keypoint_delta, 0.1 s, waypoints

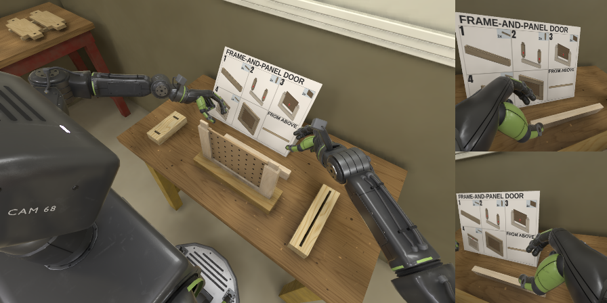R 194 523 421, -55 72 43, 61 0 79, 43, tips 15 18 124, 24 76 126, 6 76 125, -10 40 66, -21 39 59. L -47 580 594, 56 70 -44, -62 0 -79, 44, tips 15 -18 125, 23 -76 125, 6 -76 125, -10 -40 66, -21 -39 60. Base. Camera 1535, -1 81 59, 100 2 0

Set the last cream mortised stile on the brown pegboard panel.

R500564502501504494507504501t500500500i500499500m500499500r500500500l500500500 L529549491498500497503499504t500500500i500499500m500500500r500500499l500500500 B500499500
